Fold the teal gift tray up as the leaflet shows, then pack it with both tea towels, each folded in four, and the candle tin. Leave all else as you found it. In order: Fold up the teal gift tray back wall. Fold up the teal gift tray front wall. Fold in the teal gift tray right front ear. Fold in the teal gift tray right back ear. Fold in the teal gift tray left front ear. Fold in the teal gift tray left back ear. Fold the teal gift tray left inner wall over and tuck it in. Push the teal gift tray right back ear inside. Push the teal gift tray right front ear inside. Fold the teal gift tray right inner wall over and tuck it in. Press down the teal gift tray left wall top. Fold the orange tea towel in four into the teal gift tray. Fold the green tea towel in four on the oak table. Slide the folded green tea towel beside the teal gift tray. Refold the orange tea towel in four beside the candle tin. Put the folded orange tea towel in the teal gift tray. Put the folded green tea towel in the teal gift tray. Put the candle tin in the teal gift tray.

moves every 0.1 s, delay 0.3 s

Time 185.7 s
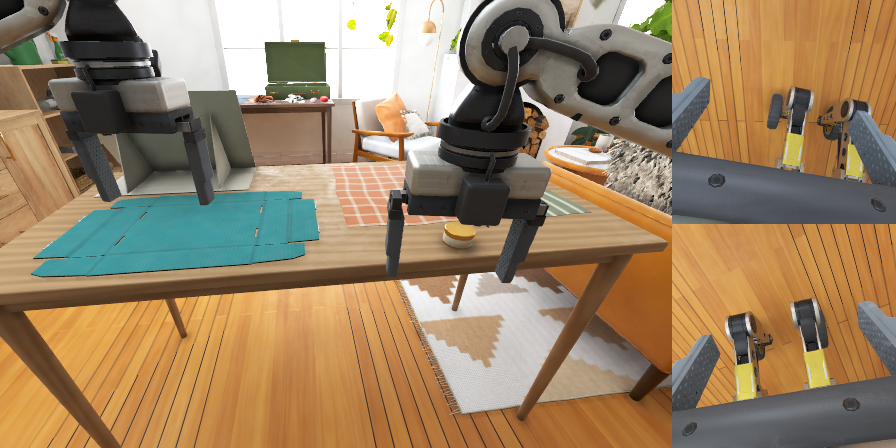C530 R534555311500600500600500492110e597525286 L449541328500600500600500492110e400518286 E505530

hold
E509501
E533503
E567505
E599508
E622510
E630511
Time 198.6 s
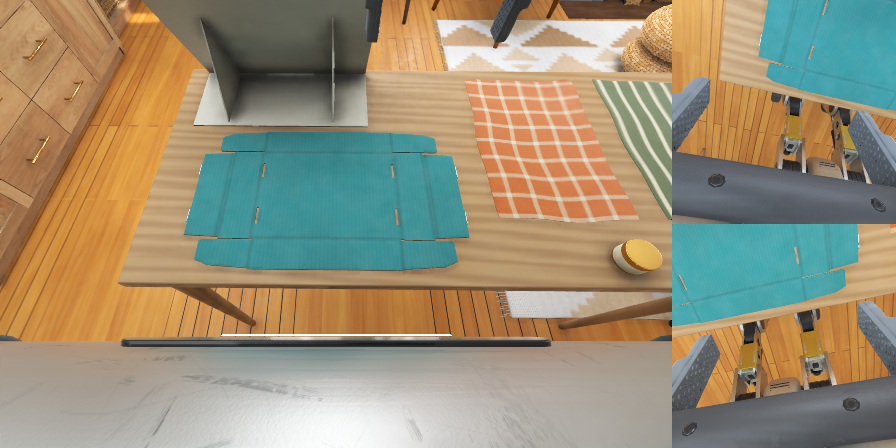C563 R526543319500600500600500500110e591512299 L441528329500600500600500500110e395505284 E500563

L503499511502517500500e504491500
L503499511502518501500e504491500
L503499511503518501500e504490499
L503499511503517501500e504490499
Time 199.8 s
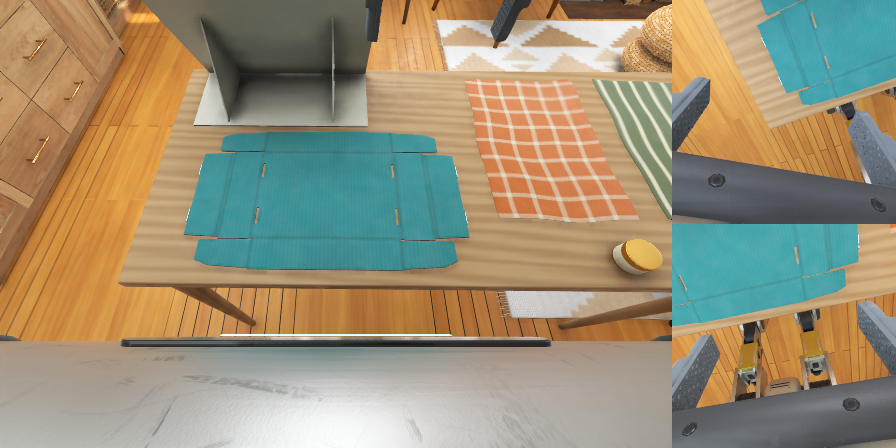C563 R526543319500600500600500500110e591512299 L444527342500600509579506439110e401497285 E500563

L503500512503517502500
L503499512503518502500
L503498511503517502500
L503499511502517503500
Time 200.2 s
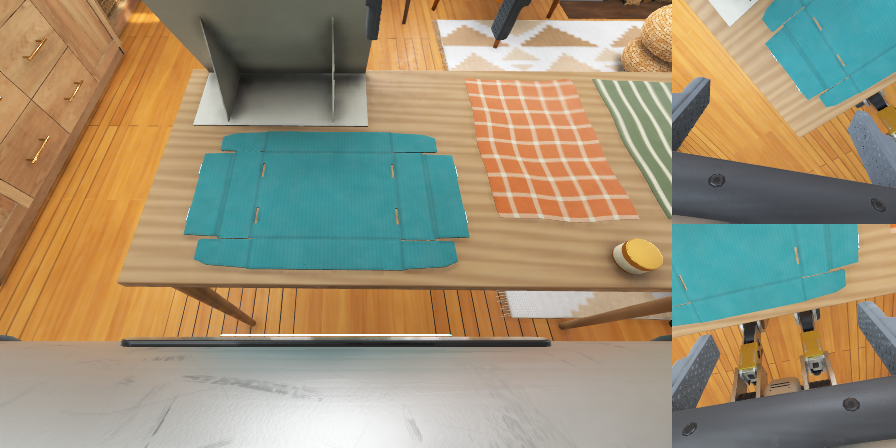C563 R526543319500600500600500500110e591512299 L445527347500599512560510421110e403497287 E500563

L503500511502517503500
L503500511503517503500
L503499511503517503500
L503499511502517503500e506497503
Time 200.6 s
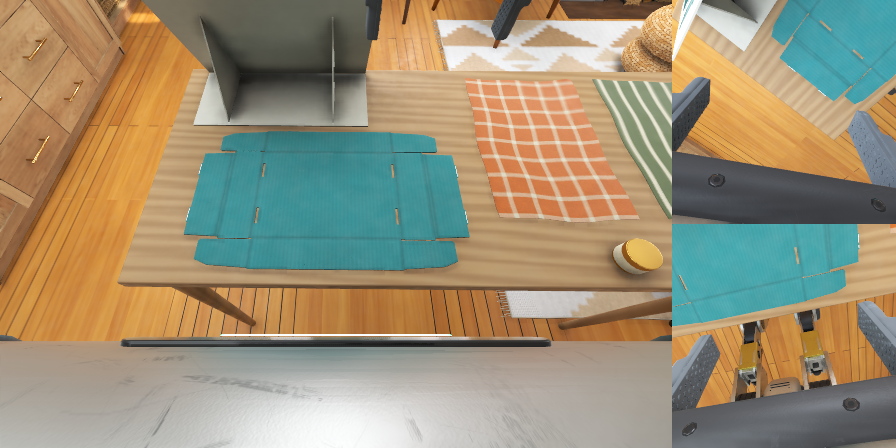C563 R526543319500600500600500500110e591512299 L447527352499599515536514408110e406498289 E500563

L503499511502517503500
L502498511503517503500
L502499511503517504500
L503500511502517504500
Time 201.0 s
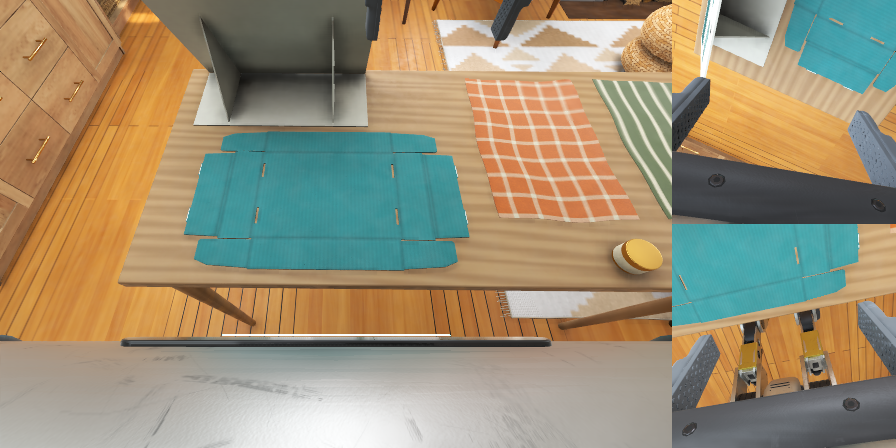C563 R526543319500600500600500500110e591512299 L448527357500598519511519402110e408498291 E500563

L503499511502516504500
L503499511503516504500
L503499511503517504500
L503499511502517504500
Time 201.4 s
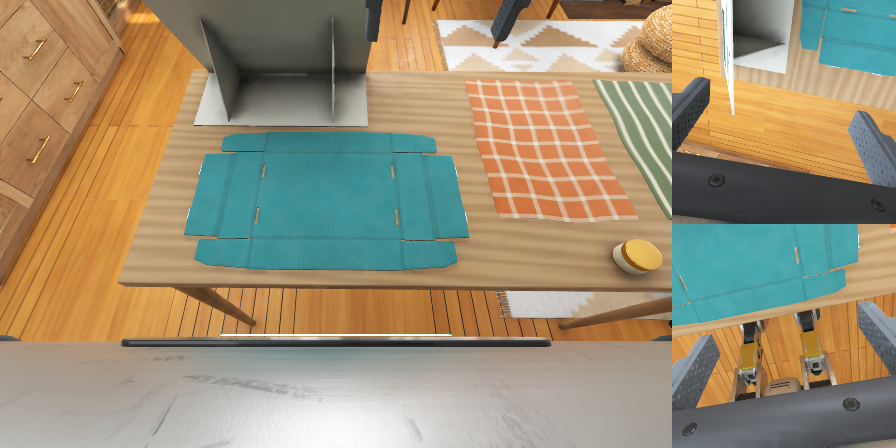C563 R526543319500600500600500500110e591512299 L449526362500597522484522404110e411498293 E500563

L503499512502517505500
L503500512503517505500
L503500511503516505500
L503499511502516505500e508498502
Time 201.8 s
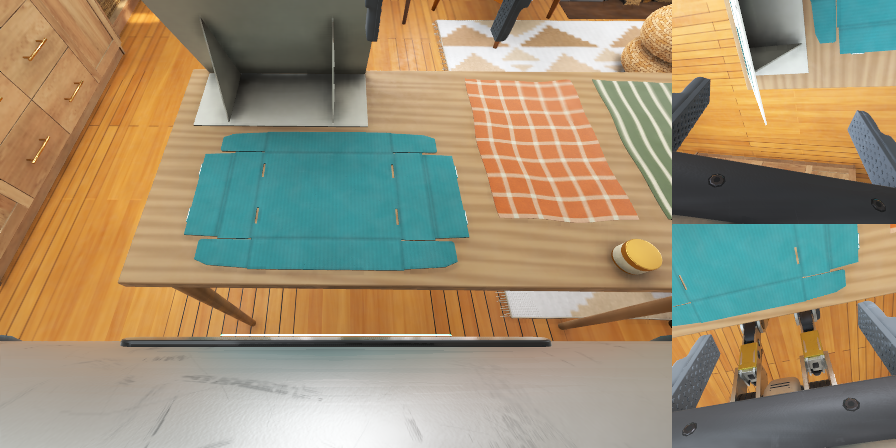C563 R526543319500600500600500500110e591512299 L450526366500597526459523412110e414498295 E500563

L503499511502517505500e508497502
L503499511503517505500
L503499511503516505500
L503499511502516505500
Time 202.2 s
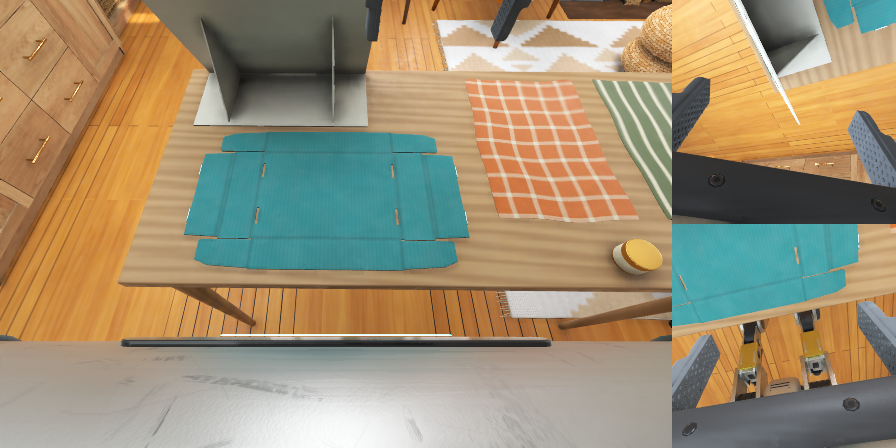C563 R526543319500600500600500500110e591512299 L452525371499596529437522426110e418498297 E500563

L503499511502516506500
L503499511503516506500
L503499511503516506500
L502499512502516506500
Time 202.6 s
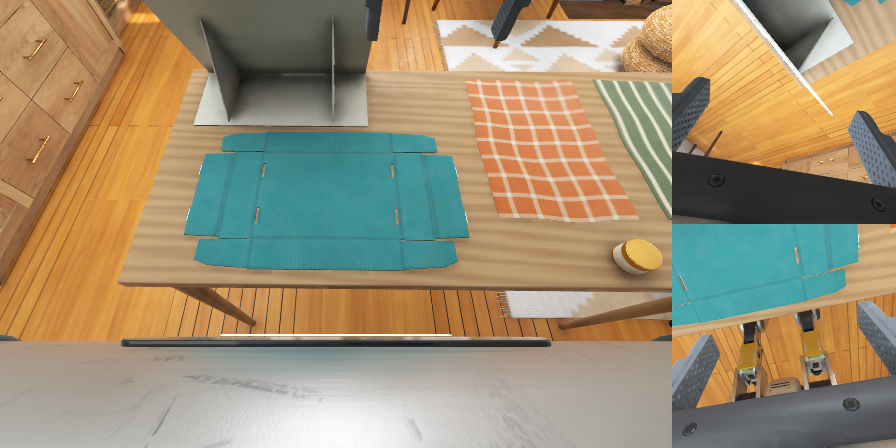C563 R526543319500600500600500500110e591512299 L453525376500595532419519445110e421498298 E500563

L503499512502516506500
L503499511502516506500
L503499511503516506500
L503499511503516507500
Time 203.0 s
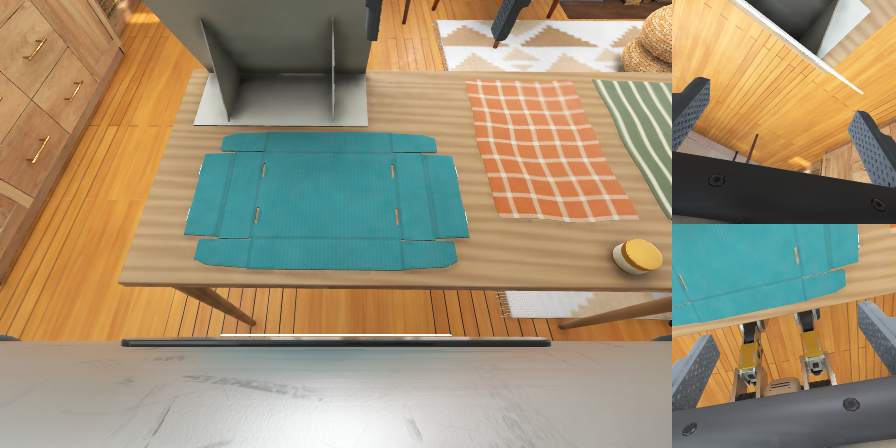C563 R526543319500600500600500500110e591512299 L454525381500593536406512467110e425498300 E500563

L503500511502516507500
L503499510502515506500
L502499506502510504500
hold
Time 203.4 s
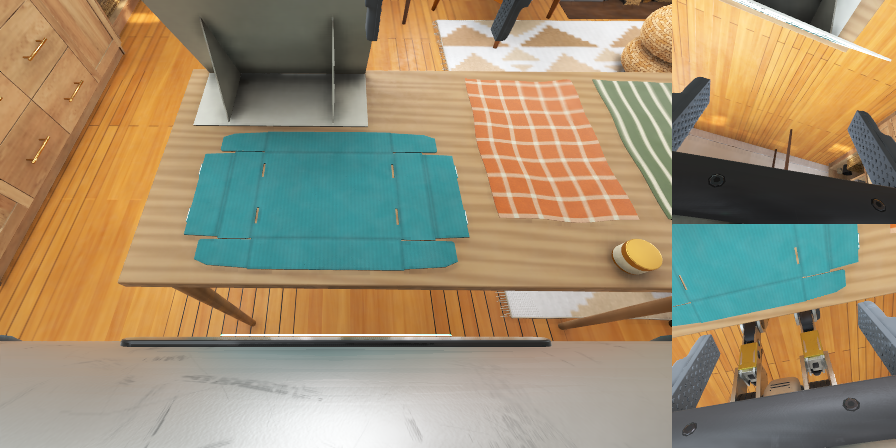C563 R526543319500600500600500500110e591512299 L456524386500592539400503491110e430499301 E500563

hold
R501506501e503497498 L502503495499496499500
R501513502e505494496 L504507488497492498500
R501520503e507494495 L506510481496489497500
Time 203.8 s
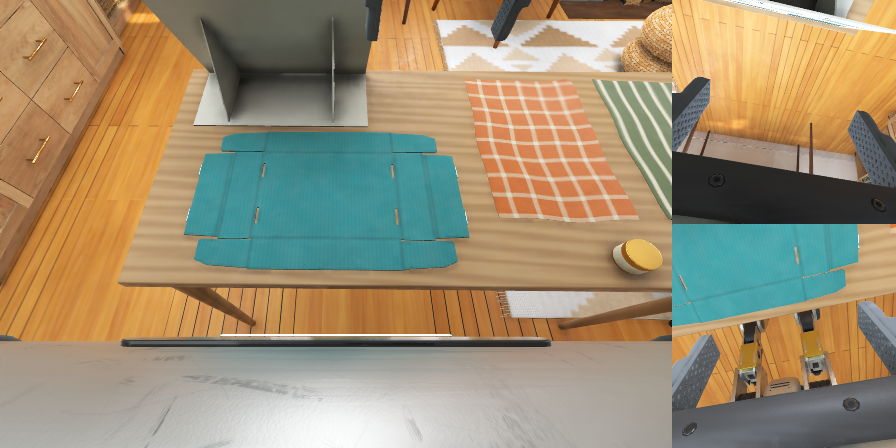C563 R526543319500600500600500500110e591512299 L456524388500591541400499503110e433499302 E500563

R500525504e505499497 L508513476495486496500
R501528505 L509515473494485495500
R501529505 L509515472493485495500
R501528506 L509515473493485495500
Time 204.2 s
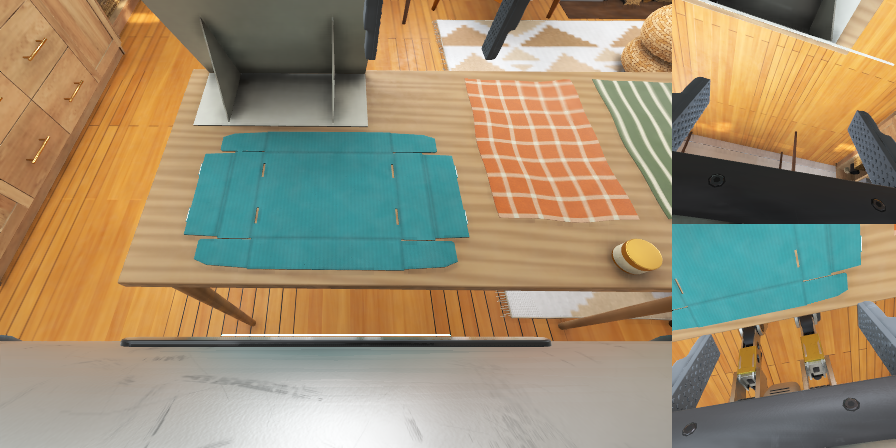C563 R527549320500600500600500500110e593510298 L458527382498593537400502490110e429500301 E500563

R501528505 L509515473494484496500e490502497
R501528504 L509515473494484496500e490501497
R501528504 L510514473494485495500
R501528505 L510515473494485495500
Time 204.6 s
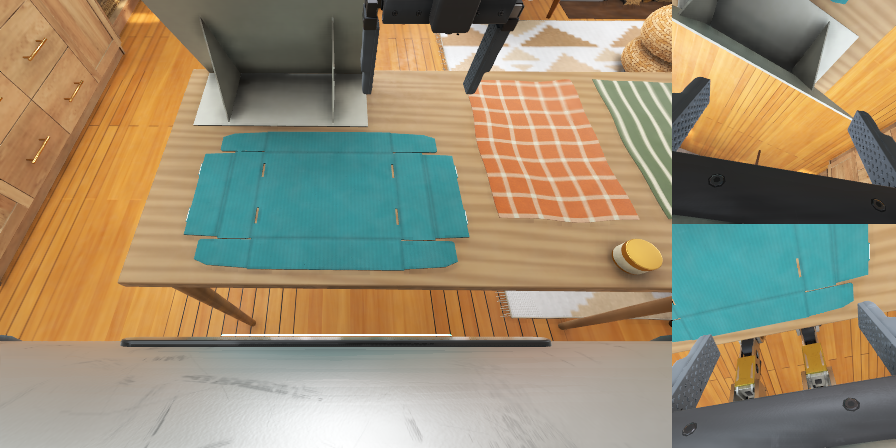C563 R527562323500600500600500500110e594515298 L462534370497596528406507467110e422502300 E500563

R501529505 L510515474494485496500
R501528505 L510519478494484496500
R501528505 L510524483494484497500
R500528505 L510531488495484498500
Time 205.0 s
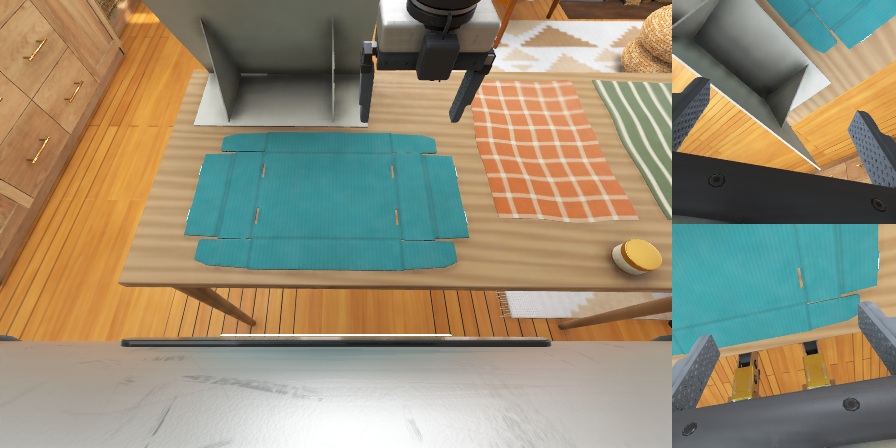C563 R527574325500600500600500500110e595521299 L466541358498598519417509446110e418504299 E500563

R501529504 L511537492495484499500e504513505
R501529504 L511540495496484499500e507512506
R501528505 L511540496496483499500
R500528505 L510540496496483499500
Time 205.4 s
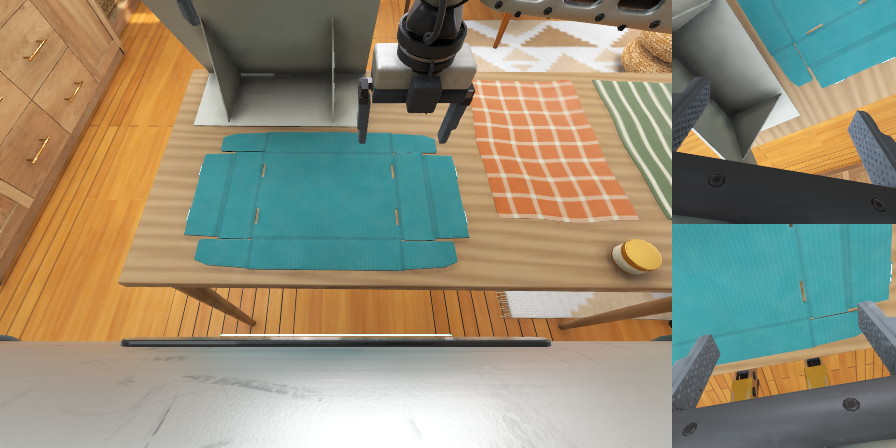C563 R528587327500600500600500500110e594527299 L471552352498599511433507426110e417508300 E500563

R500529505 L510540496496484500500
R501529505 L511540496496484500500
R502528505 L511539496496484499500
R501528504500499500500 L510539496496484499500
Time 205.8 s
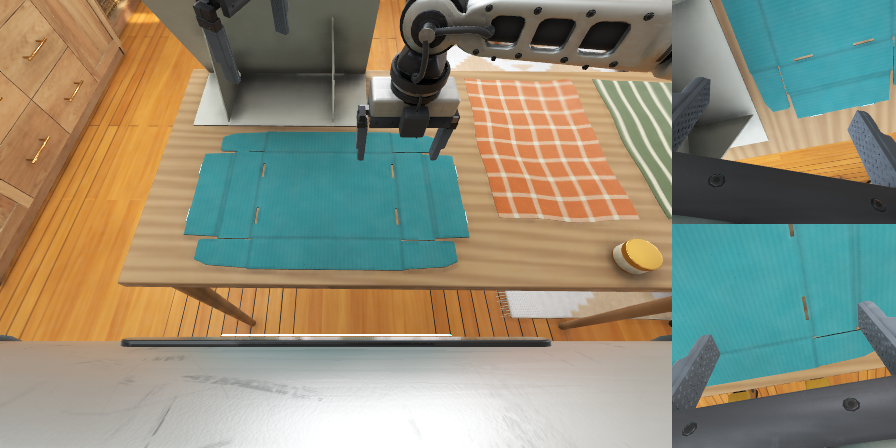C563 R528599329500600500600500500110e593533299 L475570350497600504454503411110e420514302 E500563

R500528504 L511539496496483499500e512517505
R500528504 L512539496496483500500
R501527505 L511537495496484500500
R501522504 L509531496497488499500
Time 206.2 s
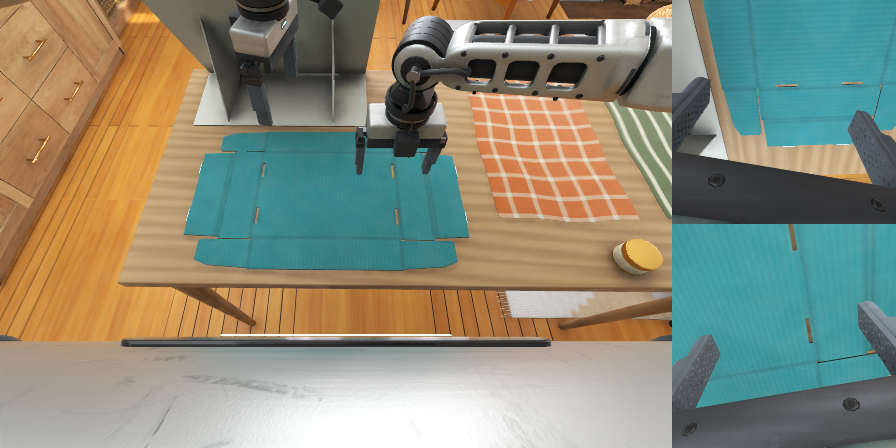C563 R528612331500600500600500501110e591539299 L480587348498600497477497403110e424524305 E500563

R501516502 L506522498498491499500
R501508501 L503511499499495500500
hold
hold
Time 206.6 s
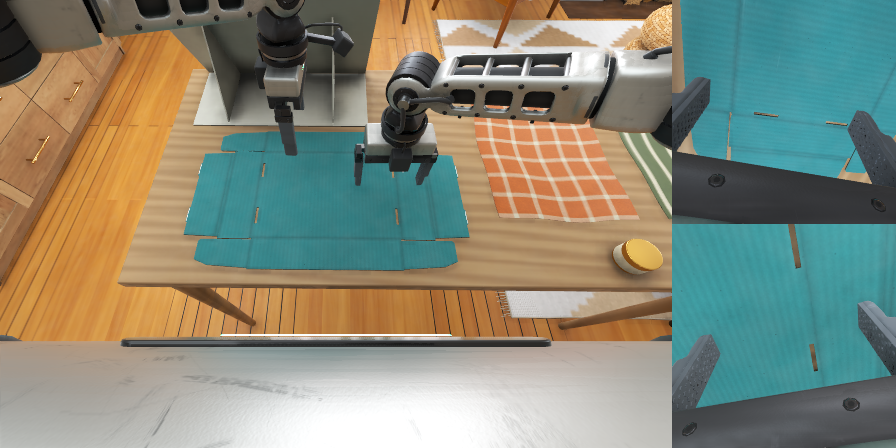C563 R529622332500600500600500501110e589545299 L484602346500600491498491400110e429532306 E500563

hold
R500501500
R500502500
R500504500
R500504500
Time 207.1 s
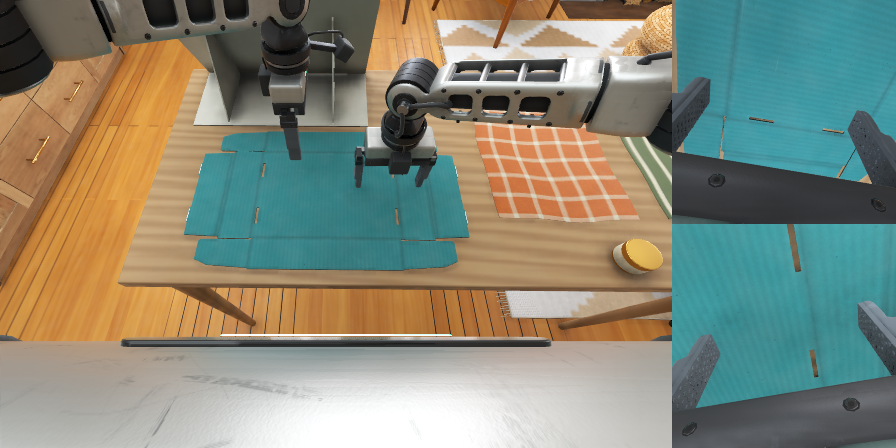C563 R529624333500600500600500501110e588546299 L485603346500600491501491400110e431533306 E500563

R500504500
R500504500
R500505500
R500505500
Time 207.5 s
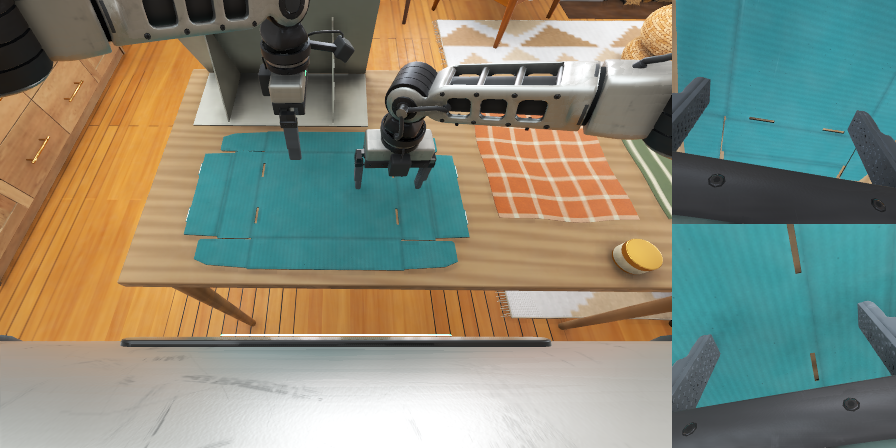C563 R529625333500600500600500501110e588546299 L485603346500600491501491400110e430533306 E500563

R500505500
R500505500
R499504500
R499504500
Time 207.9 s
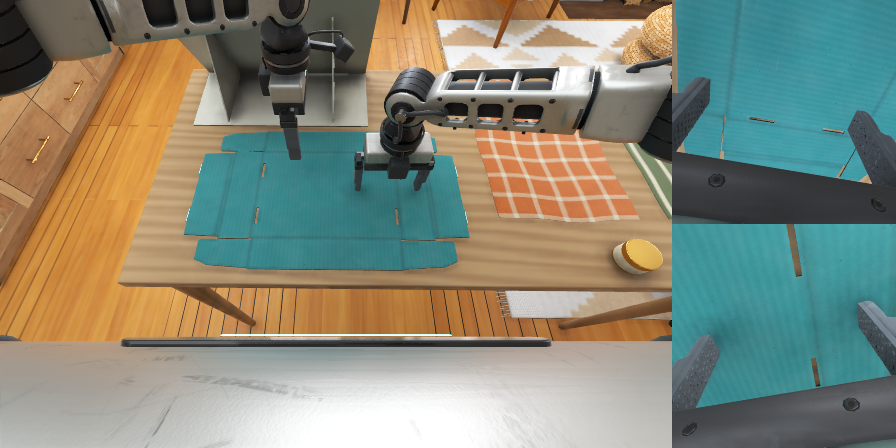C563 R529627333500600500600500501110e588547299 L485603346500600491501491400110e430533306 E500563

R500505500
R501505500
R500504500
R500504500
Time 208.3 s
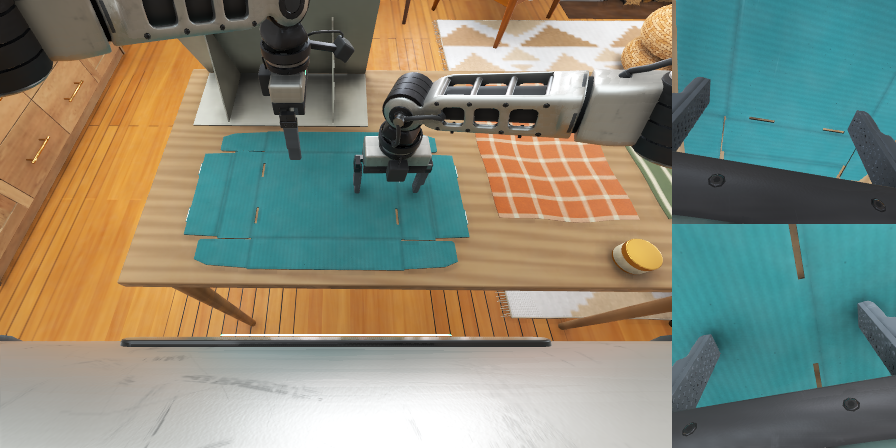C563 R529629333500600500600500501110e587548299 L485603346500600491501491400110e430533306 E500563

R500504500
R500500500
hold
hold
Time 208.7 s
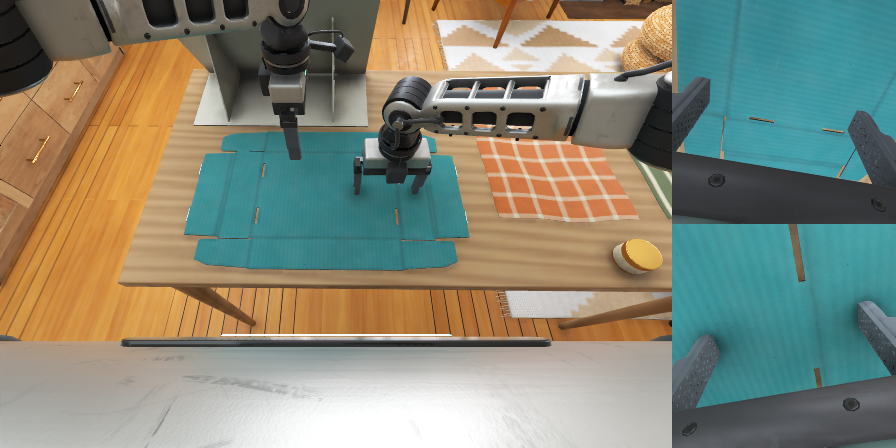C563 R529630333500600500600500501110e587549299 L485603346500600491501491400110e431533306 E500563

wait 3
R500501500
R500502500
R500504500
hold
hold
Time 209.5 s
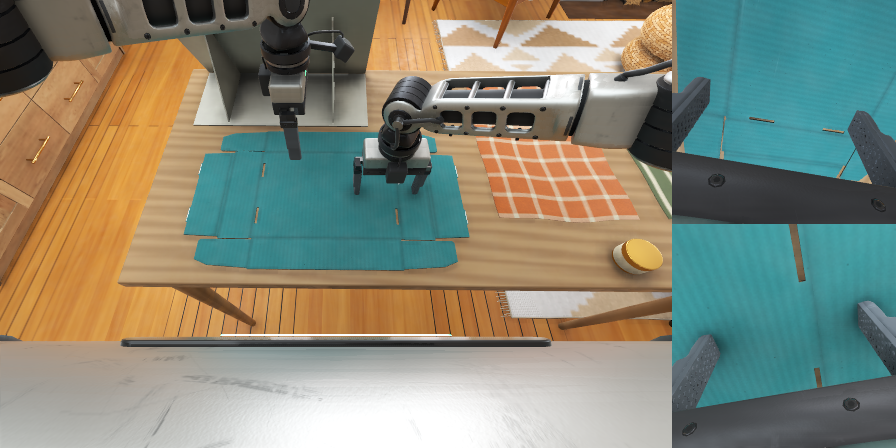C563 R529630333500600500600500501110e587549299 L485603346500600491501491400110e430533306 E500563

hold
R501504498
R501504495
R501503491
R501504489
R500504489
R500504489
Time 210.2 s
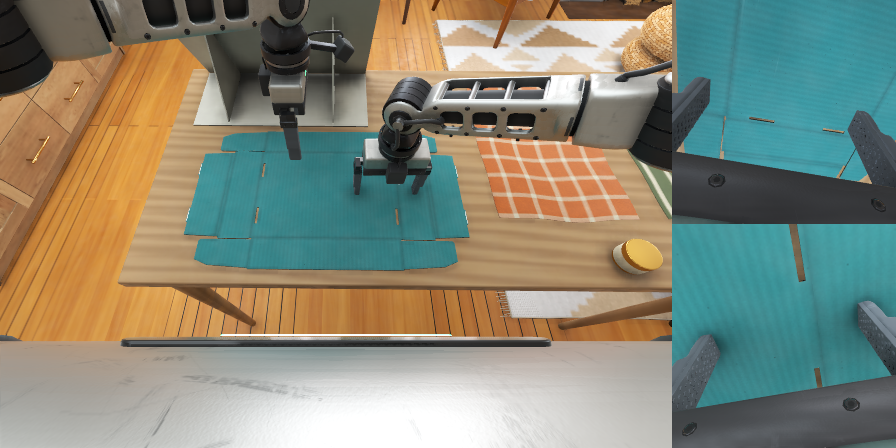C563 R529630332500600500600500501110e587549299 L485603346500600491501491400110e431533306 E500563

R500504489
R501504489
R501504489
R501504489
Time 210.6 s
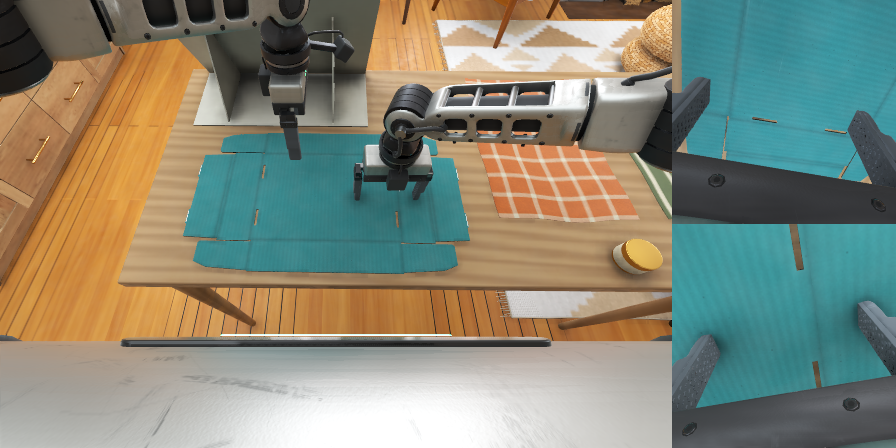C563 R529630329500600501600500501110e588549298 L485603346500600491501491400110e431533306 E500563

R500504489
R500504489
R500504489
R501504489
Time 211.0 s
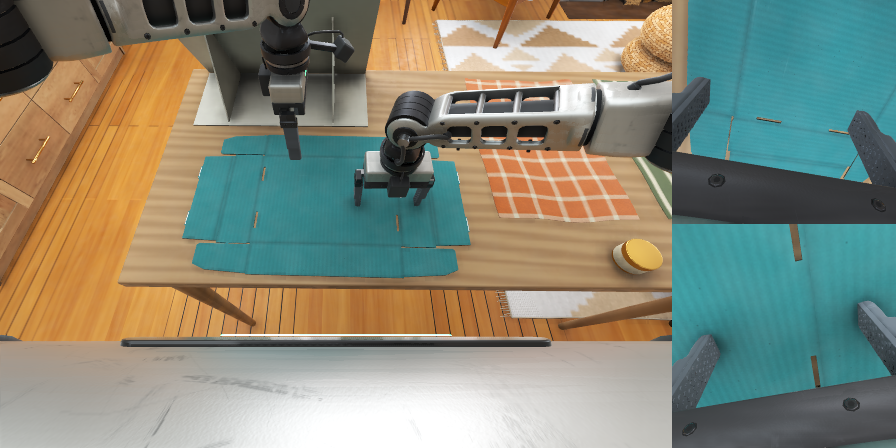C563 R529630325500600501600500501110e590549297 L485603346500600491501491400110e431533306 E500563

R501504491
hold
hold
hold
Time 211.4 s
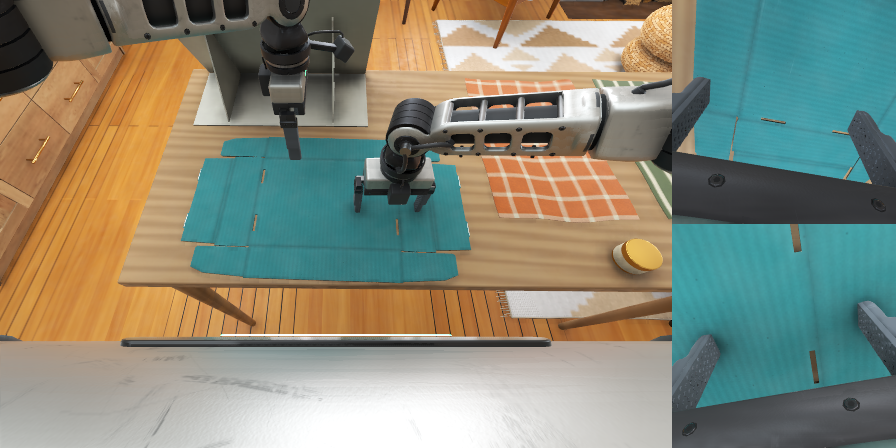C563 R529630322500600501600500501110e591549296 L485603346500600491501491400110e431533306 E500563

R500506498
R500508498
R500510498
R500511498
hold
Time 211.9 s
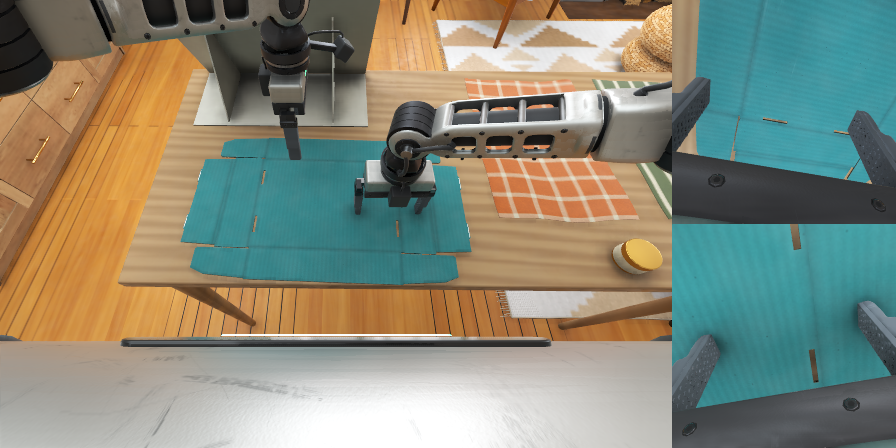C563 R529630321500600501600500501110e591550296 L485603346500600491501491400110e430533306 E500563

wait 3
L501506504
L503513509501501500500
L505521513
L507526515501502500500
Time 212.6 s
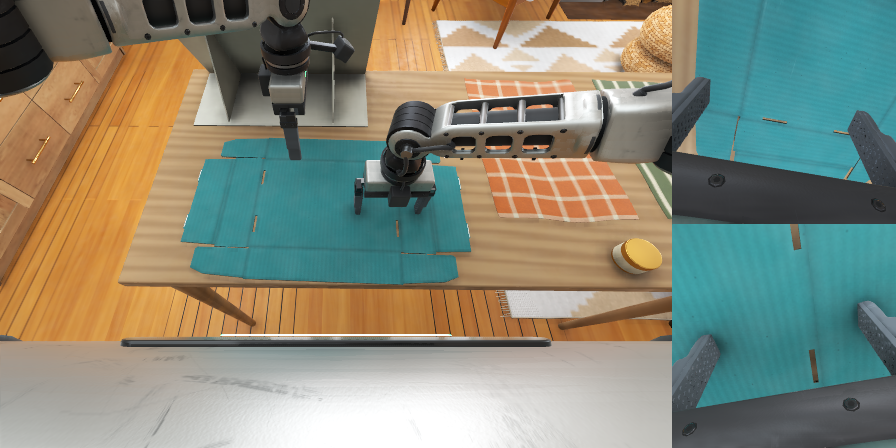C563 R529630321500600501600500501110e591550297 L485603346500600491501491400110e431533306 E500563

L507528516502502500500
L507528516502502500500
L506529513
L504529509501501500500
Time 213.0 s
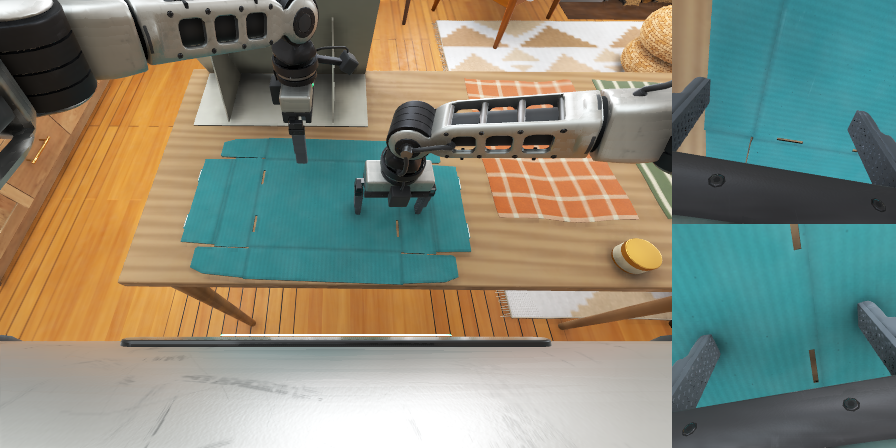C563 R529630321500600501600500501110e591550297 L487613352500600493498493400110e437538307 E500563

L502525505
L501518503
L501510502
hold
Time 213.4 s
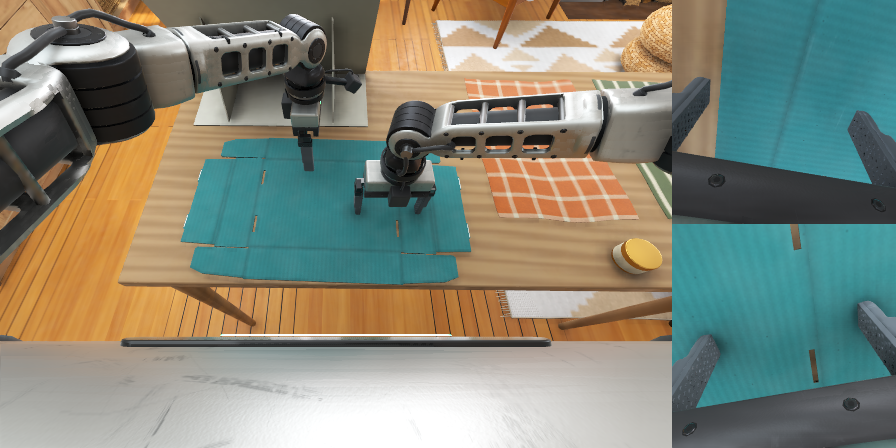C563 R529630321500600501600500501110e591550297 L489625356499600494496494400110e447546306 E500563

hold
hold
hold
hold
L500501501
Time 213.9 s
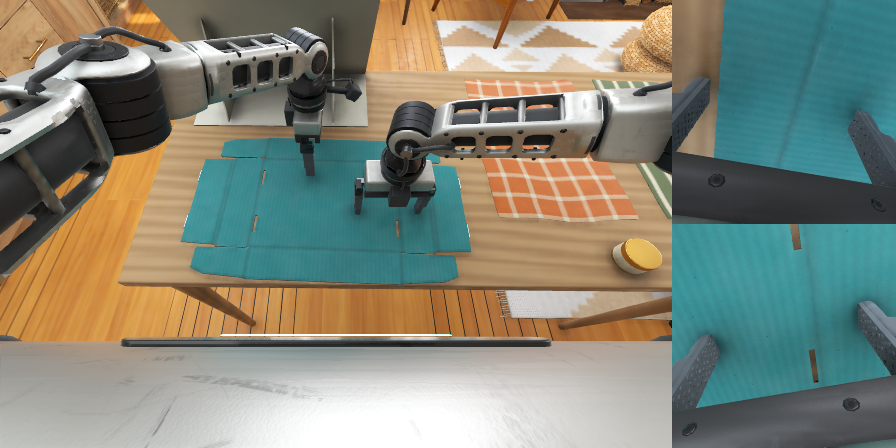C563 R529630321500600501600500501110e591550297 L490628357500600495496495400110e450549305 E500563

hold
L500501501
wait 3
L500502501
hold
L500502501
L500502501
L501503501
hold
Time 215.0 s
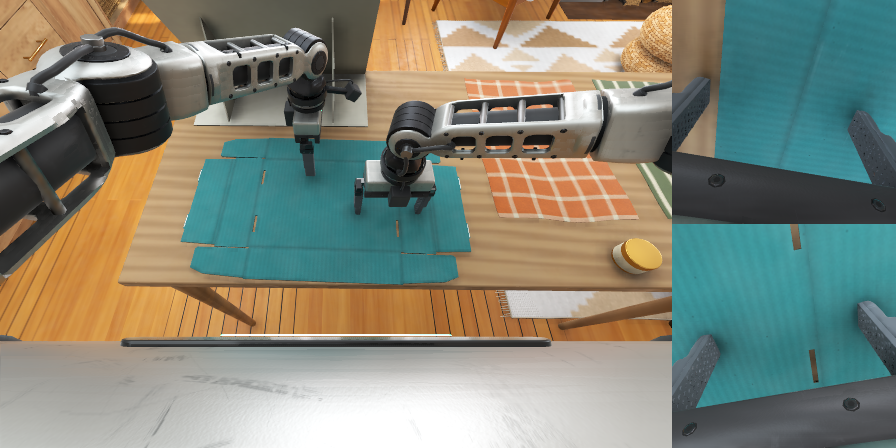C563 R529630321500600501600500501110e591550297 L490629357500600495496495400110e450549305 E500563

L500502501
hold
L500502501
L500502501
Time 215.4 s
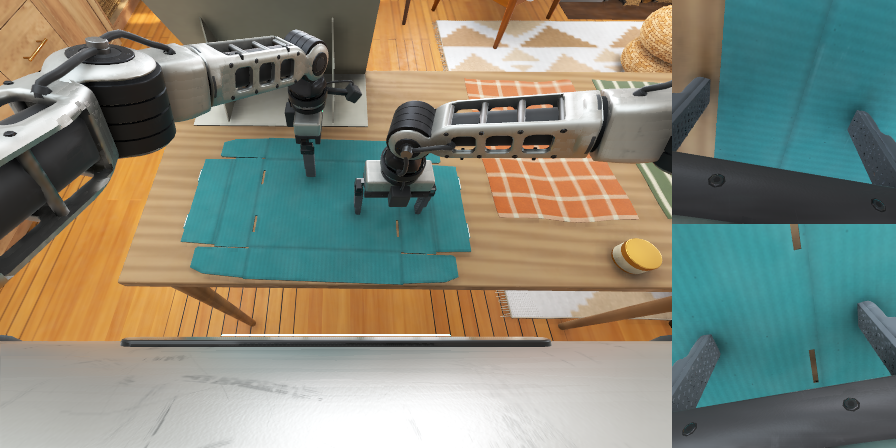C563 R529630321500600501600500501110e591550297 L490629357500600495496495400110e451549305 E500563

L500503500
hold
L500502501
L500502502
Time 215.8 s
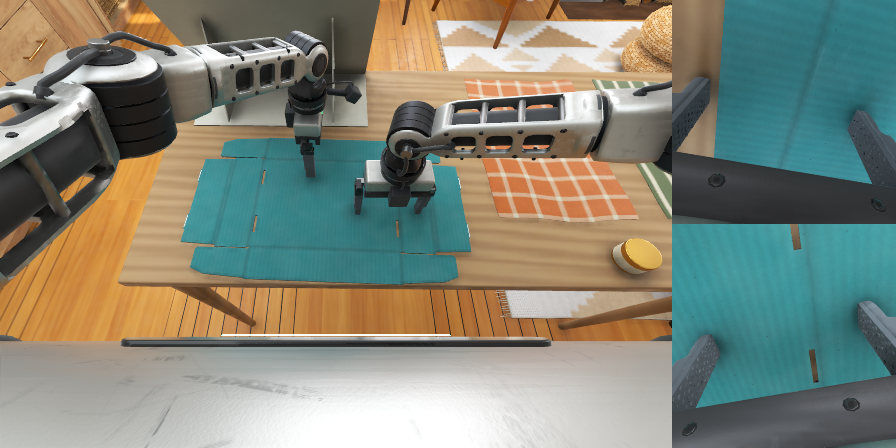C563 R529630321500600501600500501110e591550297 L490630357500600495496495400110e451550305 E500563

L500503501
L500501501
hold
hold
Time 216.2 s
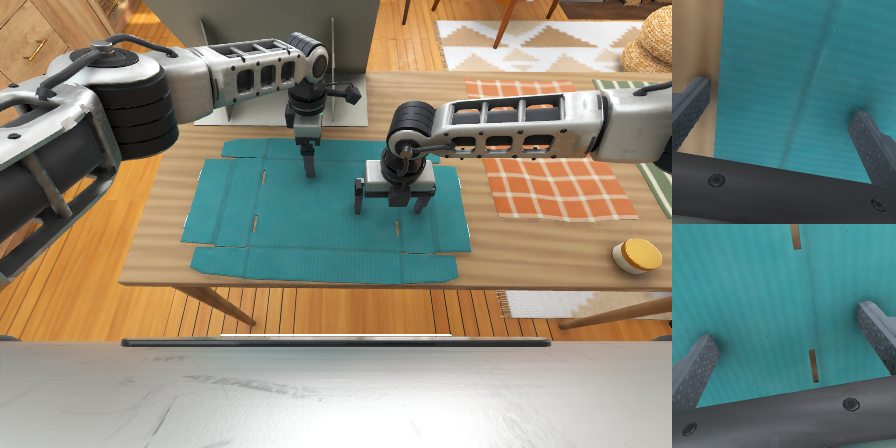C563 R529630321500600501600500501110e591550297 L490630357500600495496495400110e452550305 E500563

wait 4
L501501500
L500501499
L500501499
L499501499
hold
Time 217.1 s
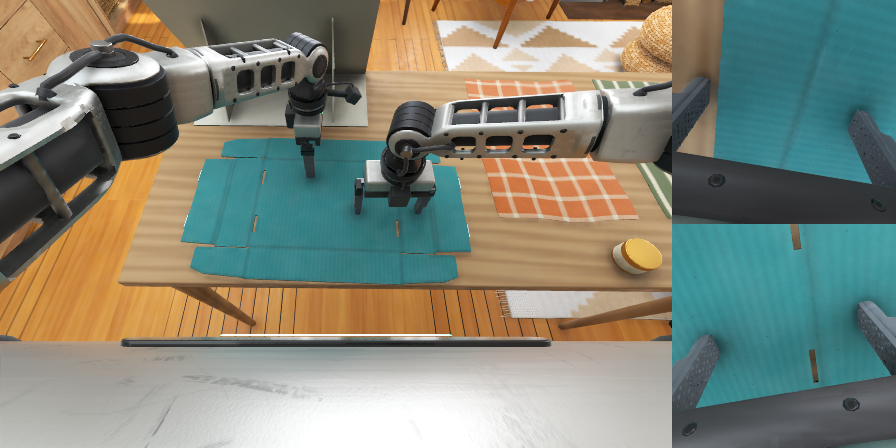C563 R529630321500600501600500501110e591550297 L490630357500600495496495400110e452550304 E500563

L500501500
L500501500
L500501499
L500501499
